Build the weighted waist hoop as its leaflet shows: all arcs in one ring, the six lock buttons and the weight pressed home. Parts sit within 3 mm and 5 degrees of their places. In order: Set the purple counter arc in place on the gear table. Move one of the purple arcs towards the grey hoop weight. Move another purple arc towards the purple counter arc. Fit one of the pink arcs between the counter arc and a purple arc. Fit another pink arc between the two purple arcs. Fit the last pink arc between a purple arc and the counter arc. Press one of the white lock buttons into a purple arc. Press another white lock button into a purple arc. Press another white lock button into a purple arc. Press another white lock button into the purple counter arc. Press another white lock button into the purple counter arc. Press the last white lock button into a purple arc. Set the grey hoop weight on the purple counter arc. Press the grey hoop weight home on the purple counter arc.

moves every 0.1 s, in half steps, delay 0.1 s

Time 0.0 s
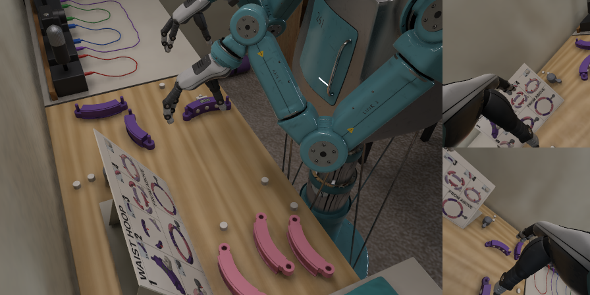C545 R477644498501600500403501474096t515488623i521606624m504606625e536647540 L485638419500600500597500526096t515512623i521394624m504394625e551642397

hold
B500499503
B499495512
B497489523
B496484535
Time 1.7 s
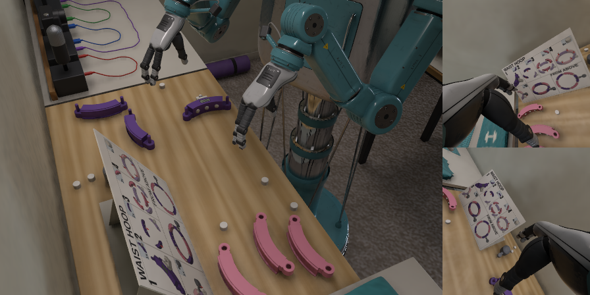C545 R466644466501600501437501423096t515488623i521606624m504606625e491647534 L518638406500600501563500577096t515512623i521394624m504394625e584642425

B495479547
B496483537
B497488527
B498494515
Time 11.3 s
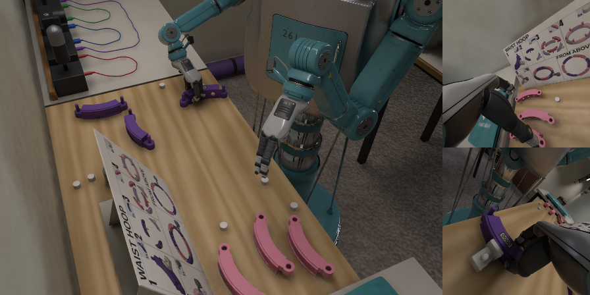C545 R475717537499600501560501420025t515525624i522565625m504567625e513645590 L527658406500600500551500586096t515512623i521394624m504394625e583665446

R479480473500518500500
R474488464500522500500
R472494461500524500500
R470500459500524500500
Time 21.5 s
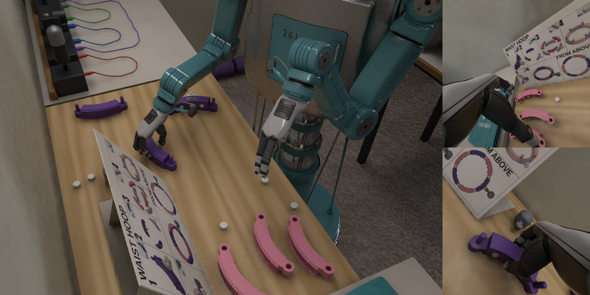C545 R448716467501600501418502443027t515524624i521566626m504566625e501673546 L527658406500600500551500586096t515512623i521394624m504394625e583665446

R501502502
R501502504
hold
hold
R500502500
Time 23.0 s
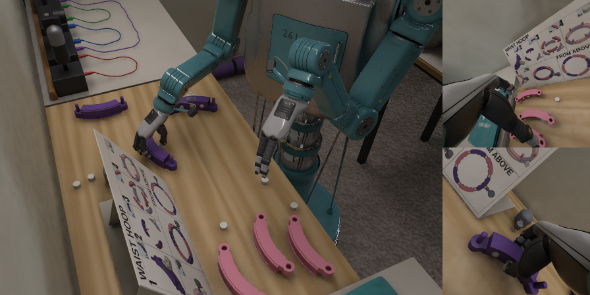C545 R448716468502600501418502442035t515520624i521570626m504570625e501673547 L527658406500600500551500586096t515512623i521394624m504394625e583665446

Rt500494500
hold
Ri500501500
Rm501500500
hold
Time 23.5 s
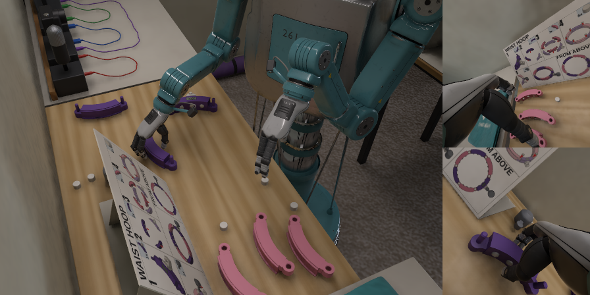C545 R448716468502600501418502443052t515513624i521580625m504581625e501673547 L527658406500600500551500586096t515512623i521394624m504394625e583665446

hold
R500482500
R499460503
R495436504500498500500
R490426509500492500500
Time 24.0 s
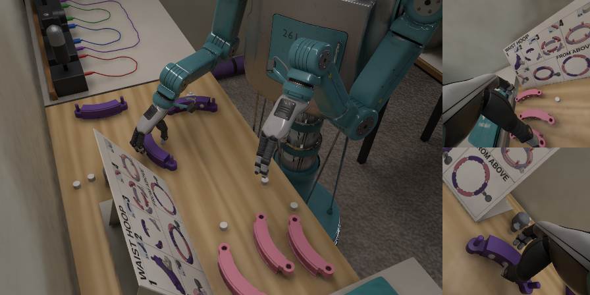C545 R448711468501600501418502442052t515513624i521580625m504580625e500673547 L527658406500600500551500586096t515512623i521394624m504394625e583665446

R475448525500482500500
R459480541500472500500
R451496548500466500500
R451500548500464500500
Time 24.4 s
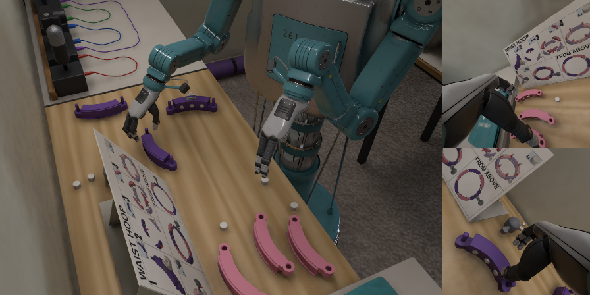C545 R442702474501600501428501431052t515513624i521580625m504580625e493669553 L527658406500600500551500586096t515512623i521394624m504394625e583665446

R452502547500464500500
R452502547500466500500
R451500550500466500500
R451500550499466498500
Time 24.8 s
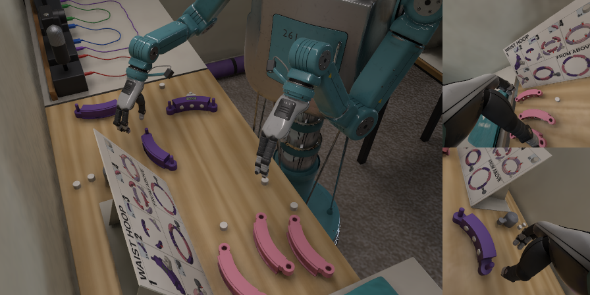C545 R432702484500600501448501414052t515513624i521580625m504580625e482659565 L527658406500600500551500586096t515512623i521394624m504394625e583665446

R451500550499466498500
R451500548500466500500
R450500546500466500500e467464509
R450500546500466500500e468474498
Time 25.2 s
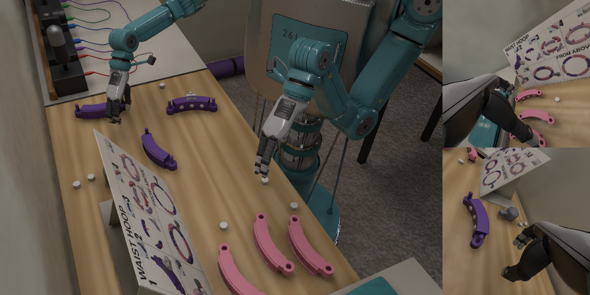C545 R421702495500600501471502404052t515513624i521580625m504580625e472648573 L527658406500600500551500586096t515512623i521394624m504394625e583665446

R450502546500464500500
R452504545500464500500
R452504545500464500500
R452502545500466500500
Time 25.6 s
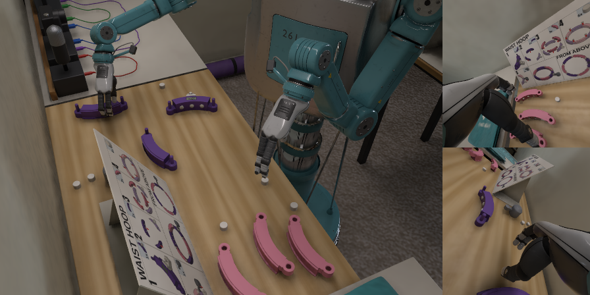C545 R411703504500600501497501400052t515513624i521580625m504580625e465643571 L527658406500600500551500586096t515512623i521394624m504394625e583665445

R450500546501466502500
R452502545503466501500
R460506538502472499500
R469512527500480500500
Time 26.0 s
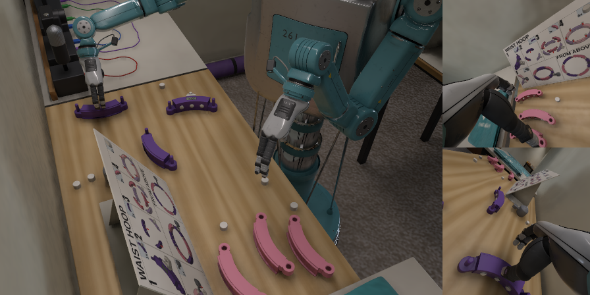C545 R401703514500600501521501402052t515513624i521580625m504580625e457639563 L527658406500600500551500586096t515512623i521394624m504394625e583665445

R484518514501488502500
R495516504503496501500
R500512500
hold
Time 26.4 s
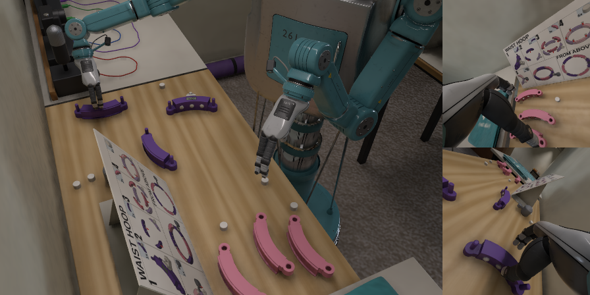C545 R398706516500600501528501404052t515513624i521580625m504580625e453639556 L527658406500600500551500586096t515512623i521394624m504394625e583665445

hold
hold
R503508501
R503520501
R503530501
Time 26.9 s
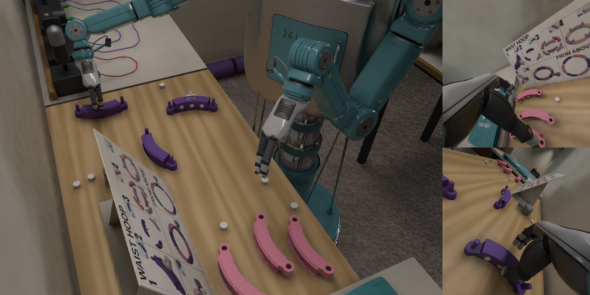C545 R398707517500600502528502404052t515513624i521580625m504580625e453639556 L527658406500600500551500586096t515512623i521394624m504394625e583665445

R501534502
R501530502
R503524501
R501518502
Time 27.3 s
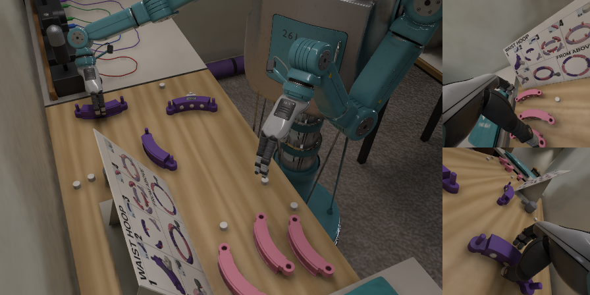C545 R398714517500600501528501404052t515513624i521580625m504580625e452641552 L527658406500600500551500586096t515512623i521394624m504394625e583665445

R499512503
hold
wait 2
Rt500505500i500495500m500495500
hold
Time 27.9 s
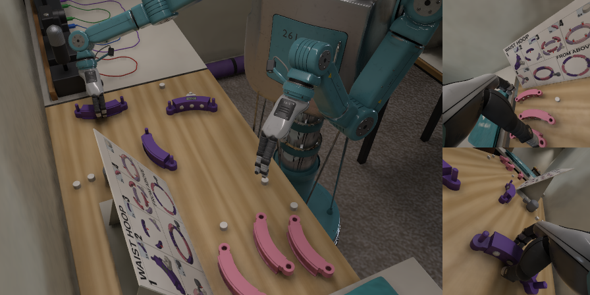C545 R398716517500600502528501404052t515513624i521580625m504580625e452642550 L527658406500600500551500586096t515512623i521394624m504394625e583665445

Rt500505500m500495500
Rt500504500i500496500m500495500
Rt500504500i500496500m500495500
Rt500504500i500496500m500495500
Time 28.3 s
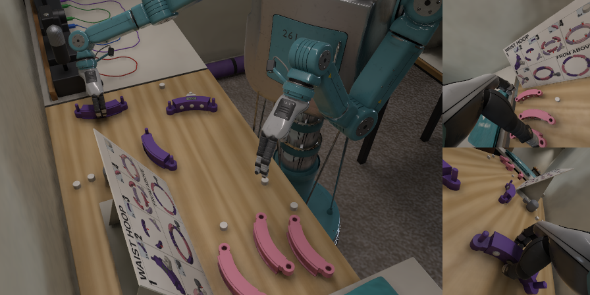C545 R398716517500600502528502404041t515518624i521575625m504574625e452642550 L527658406500600500551500586096t515512623i521394624m504394625e583665445

Rt500504500i500496500m500495500
Rt500504500i500496500m500495500
Rt500504500i500496500m499500500
Rt500499500i500496500
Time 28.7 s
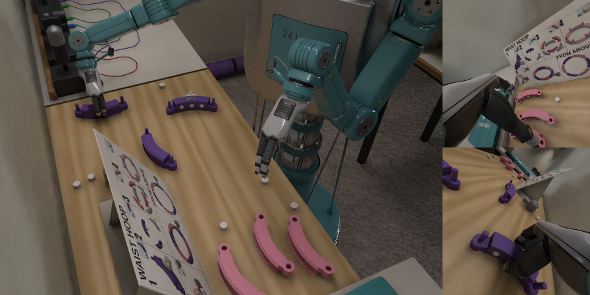C545 R398716517500600502528502404032t515522624i521570625m505569626e452642550 L527658406500600500551500586096t515512623i521394624m504394625e583665445

Rt500499500i500499501
Rt501511498i500495499m500495499
Rt502522494i500488496m501491497
Rt503530490i499483493m501489496
Rt502528491i499483494
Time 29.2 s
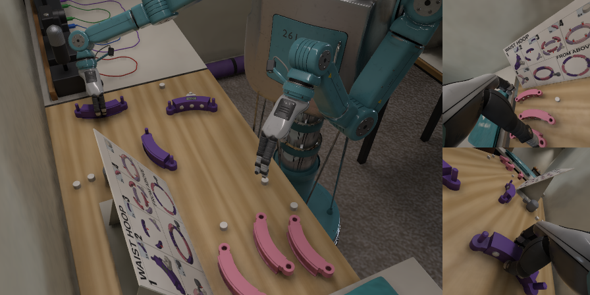C545 R398716517500600502528502404028t515524624i521568625m504568625e452642550 L527658406500600500551500586096t515512623i521394624m504394625e583665445

Ri499483495m500489497
hold
hold
hold
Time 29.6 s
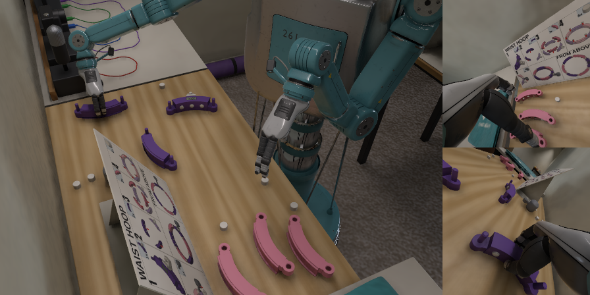C545 R398716517500600502528502404027t515525624i521567625m504567625e452642550 L527658406500600500551500586096t515512623i521394624m504394625e583665445

R500482500
R502460499
R509432497498498501500
R527420491498494501500
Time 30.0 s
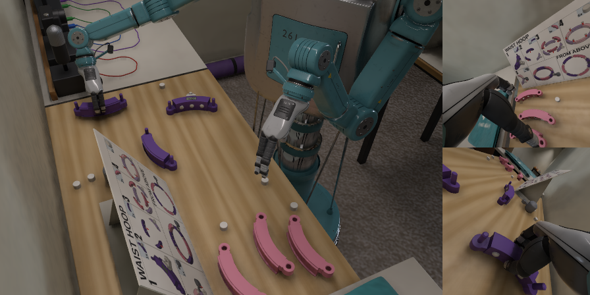C545 R398712517500600502528502404026t515525624i521566625m504567625e453641553 L527658406500600500551500586096t515512623i521394624m504394625e583665445

R551436481500488500500
R573466474499484498500
R586486467499480498500
R590492466499480498500e528502535
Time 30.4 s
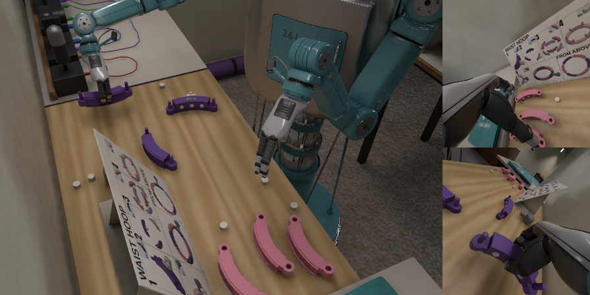C545 R408700514499600502535502406026t515525624i521566625m504567625e458638566 L527658406500600500551500586096t515512623i521394624m504394625e583665446

R592496466499480498500
R591500468499480498500
R590502466499478498500
R589500464499478498500
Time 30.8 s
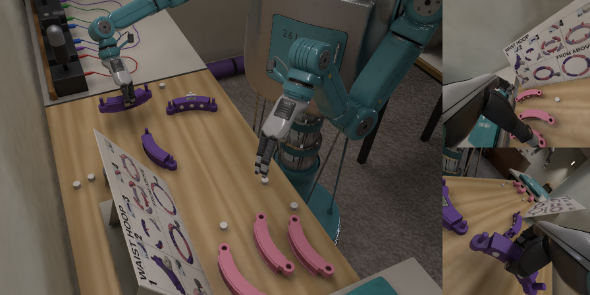C545 R427699507499600502548502412026t515525624i521566625m504567625e464639573 L527658406500600500551500586096t515512623i521394624m504394625e583665446

R590498466499480498500
R591498470497480499500
R594502471497480499500
R593502469500480500500
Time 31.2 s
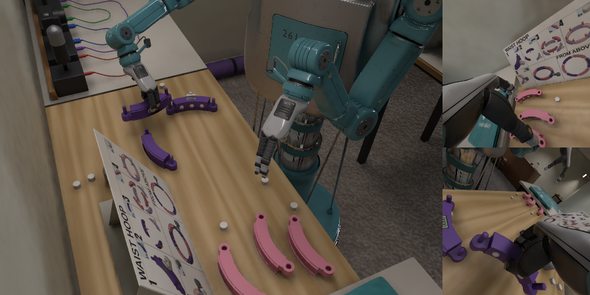C545 R446699499499600501561502421026t515525624i521566625m504567625e467641575 L527658406500600500551500586096t515512623i521394624m504394625e583665446

R592500467500480500500
R594498465499480498500
R594498465499480498500
R592498467499480498500
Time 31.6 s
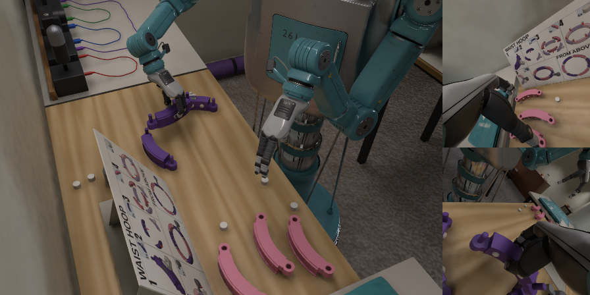C545 R466699492499600501572502431026t515525624i521566625m504567625e468643573 L527658406500600500551500586096t515512623i521394624m504394625e583665446

R592498467499480498500
R593498469500480500500
R593500469500480500500
R592502467497480499500
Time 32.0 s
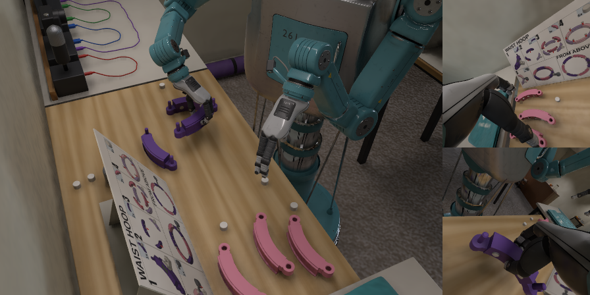C545 R485699486499600502581502442026t515525624i521566625m504567625e467648567 L527658406500600500551500586096t515512623i521394624m504394625e583665446

R592502466499480498500e526552445
R588504467499480498500e532554443
R575528473500482500500
R560554482500486500500
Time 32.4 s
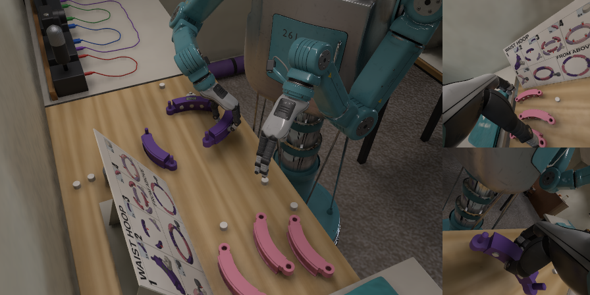C545 R505700478499600501589502454026t515525624i521566625m504567625e472659556 L527658406500600500551500586096t515512623i521394624m504394625e583665446

R533560491
R509554497
R498540501
R498528501
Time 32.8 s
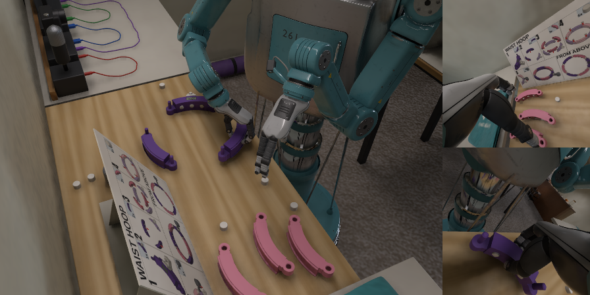C545 R513711476499600501592502460026t515525624i521566625m504567625e478664552 L527658406500600500551500586096t515512623i521394624m504394625e583665445

R498516501
R498510501
hold
R500502500
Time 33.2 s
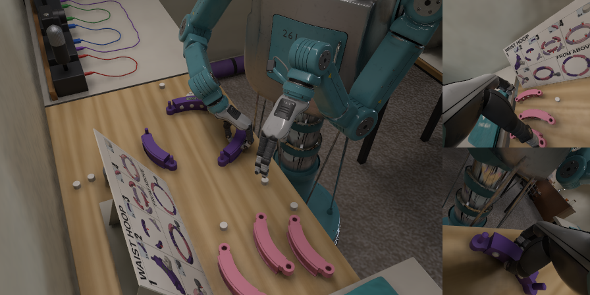C545 R512715476499600501592501460026t515525624i521566625m504567625e478664552 L527658406500600500551500586096t515512623i521394624m504394625e583665445

hold
hold
hold
hold
R501500497
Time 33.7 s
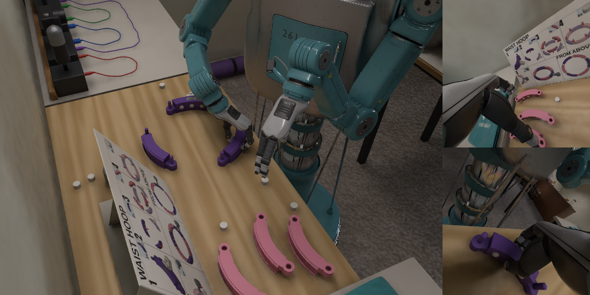C545 R512716476499600501592502460026t515525624i521566625m504567625e478664552 L527658406500600500551500586096t515512623i521394624m504394625e583665446

hold
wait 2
Rt500515496i500492498m500494498
Rt501500500i500499500m500499500
Rt500499500i500501500m500501500
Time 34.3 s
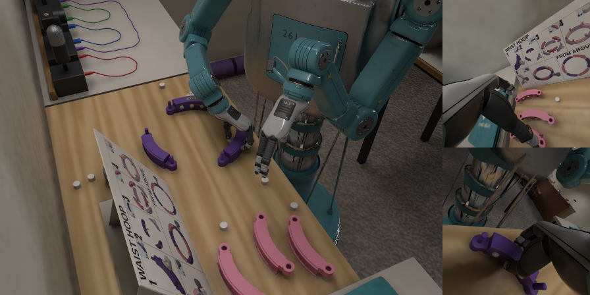C545 R512716476499600501592502460027t515524624i521567625m503567625e479664552 L527658406500600500551500586096t515512623i521394624m504394625e583665446

Rt500499500i500502500m500502500
Rt500499500i500502500m500503500
Rt500498500i500503500m500503500
Rt500492500i500508500m500508500
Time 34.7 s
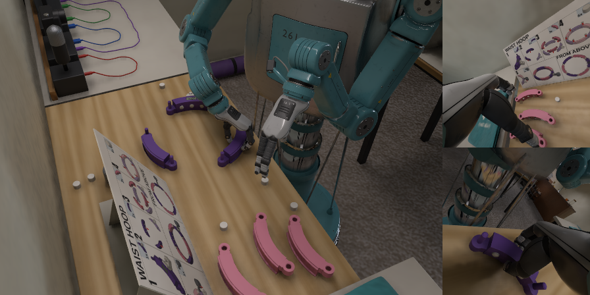C545 R512716476499600501592502460032t515522625i521569625m503570626e479664552 L527658406500600500551500586096t515512623i521394624m504394625e583665445

Rt500490500i500510500m500510500
Rt500493500
Ri500505500m501505500
hold
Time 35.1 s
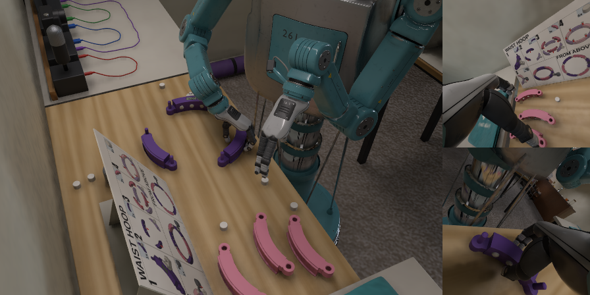C545 R512716476499600501592502460050t515513625i521579625m503579626e479664552 L527658406500600500551500586096t515512623i521394624m504394625e583665445

hold
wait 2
R502482499 L506510494500504500500t500495501i500505501m500506500e521504487
R502462499 L514522485500510500500t500489501i500511501m500511500e544508473
R500436500 L523536475500518500500t500489501i500512501m500512500e566512464
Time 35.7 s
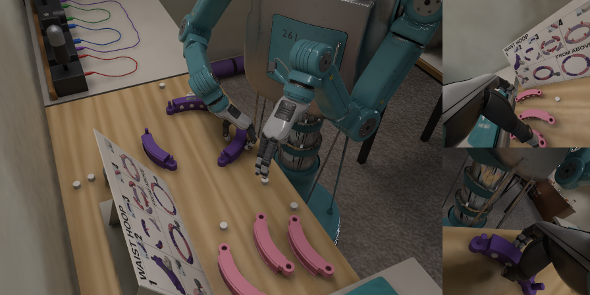C545 R513713476499600501592501460052t515513625i521580625m504581626e478664552 L528659405500600500553500585096t515509624i521397625m504397625e584665445

R494418500 L528544470500522500500t500487500i500512500m500512500e581512459
R477420493500504500500 L528548470500524500500t500488500i500511500m500512500e591506455
R456434487500508500500 L528550470501524502500t500488500i500511500m500512500e592500459
R434460480500510500500 L530552469503524501500t500495500i500503500m500502500e582500475
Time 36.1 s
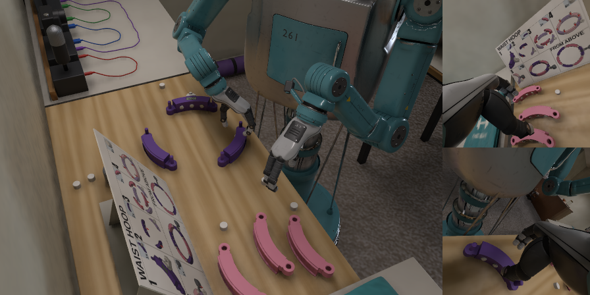C545 R509698475498600500591502458052t515513625i521580625m504581626e474662551 L533668400500600500566500575066t515494624i521413626m504412625e600667436

R420482476500510500500 L532552468502524499500t501482498i500510499m500505499
R413494472499512498500e475486489 L531550467500524500500t500497500i500503500m500504500
R409496473500514500500e479488488 L531550467500524500500t500490499i500508499m500506499
R412496474500514500500 L531552467500524500500t499505500i500499500m500502500
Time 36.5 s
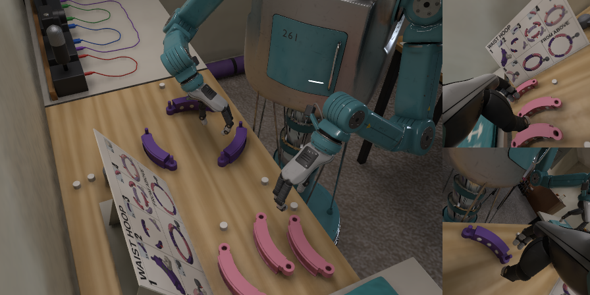C545 R493694470499600500587501451052t515513625i521580625m504581626e467658548 L540679393501600501578499563047t516482624i521421625m504419625e615667432

R413494474500512500500 L532554468501524502500t499504500
R413496474501512502500 L531552467501522502500
R412496474501514502500 L527552468500522500500
R411498479500514500500 L522556476498518501500
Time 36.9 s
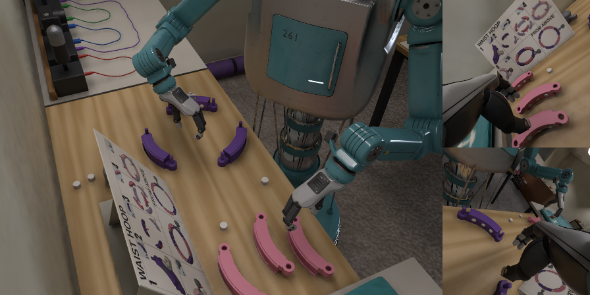C545 R474692464499600501582501443052t515513625i521580625m504581626e463656545 L546690386500600501588499548051t515486624i521420625m504420625e625666432

R413496480500512500500 L516560484498512501500
R427498482501510502500 L508554493500506500500
R444498485501508502500 L504542499
R463500491501506502500 L501530502
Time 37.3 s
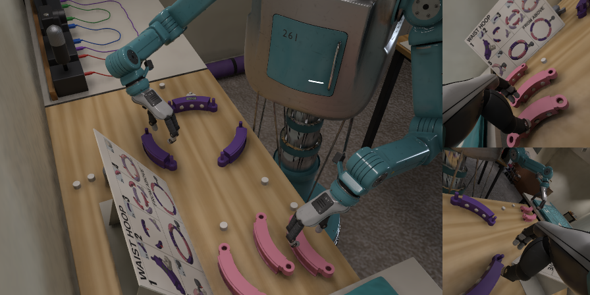C545 R457692460500600501577501436052t515513625i521580625m504581626e458653540 L549702383500600501591499541051t515486624i521420625m504420625e629665432

R477500495 L501520502
R489500497 L500512500
L499506498
hold
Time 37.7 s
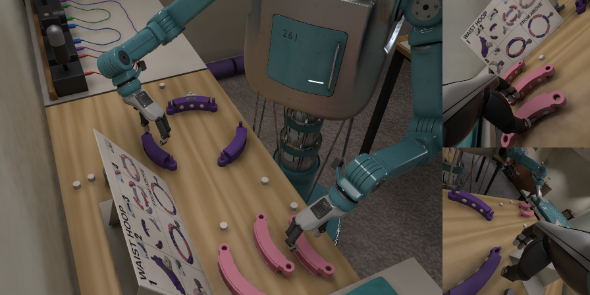C545 R453692459499600501576501435052t515513625i521580625m504581626e457652538 L549706383500600501591500541051t515486624i521420625m504420625e630666433

hold
L498510501
L498520501500502500500
L500530500
L502536499
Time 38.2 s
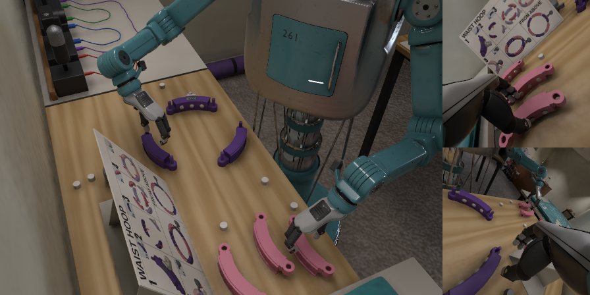C545 R453692459499600501576502435052t515513625i521580625m504581626e457652538 L549708383500600501591499541051t515486624i521420625m504420625e629666434

L500534500
L497526499
L497518499
L499510498
